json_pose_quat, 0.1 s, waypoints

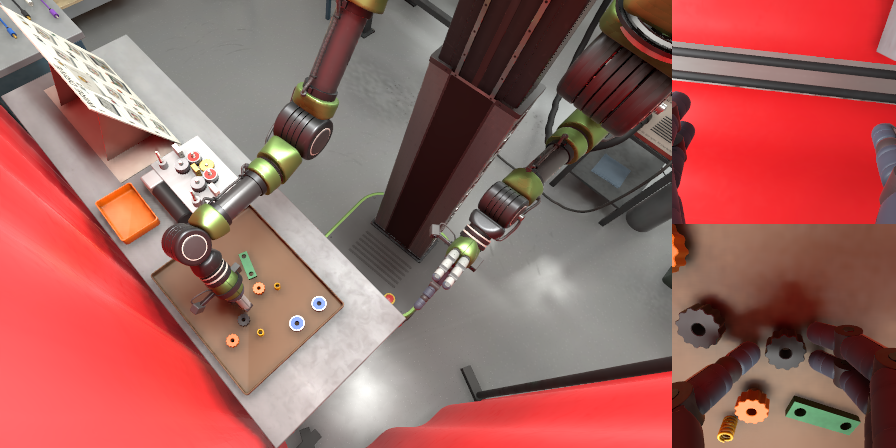R 612 -119 877, 0 0 -100, 10 -99 0, 34, tips 0 -26 146, 12 25 147, -12 25 147. L 360 216 1071, 100 0 7, 7 0 -100, 126, tips 0 75 145, 12 -74 147, -12 -74 147. Base. Camera 694 193 1857, -36 -24 -90, -67 74 7
{"right": {"position": [0.612, -0.119, 0.877], "rotation": [0.001, 0.999, 0.051, 0.000], "gripper": 0.034, "thumb": [0.000, -0.026, 0.146], "index": [0.012, 0.025, 0.147], "middle": [-0.012, 0.025, 0.147]}, "left": {"position": [0.360, 0.216, 1.071], "rotation": [0.518, -0.483, 0.481, -0.517], "gripper": 0.126, "thumb": [0.000, 0.075, 0.145], "index": [0.012, -0.074, 0.147], "middle": [-0.012, -0.074, 0.147]}, "base": [0.000, 0.000, 0.000]}

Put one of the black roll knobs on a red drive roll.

{"right": {"rotation": [0.002, 0.999, 0.043, 0.001], "gripper": 0.028, "thumb": [0.000, -0.021, 0.146], "index": [0.012, 0.020, 0.147], "middle": [-0.012, 0.020, 0.147]}, "left": {"rotation": [0.516, -0.484, 0.484, -0.516]}}
